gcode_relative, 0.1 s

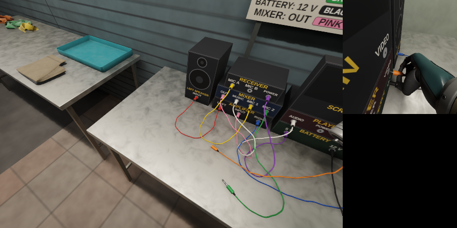R 396 -725 97, 39 -34 -86, -67 -74 -1, 2, tips 17 33 107, 19 56 109, 7 45 62, -10 43 56, -22 42 51. Base. Camera 131 -11 651, 67 -3 -74, -5 -100 0

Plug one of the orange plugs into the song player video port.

G91 G1 X0.4 Y-0.3 Z-0.2 A0.0 B0.0 C0.0 S0.0
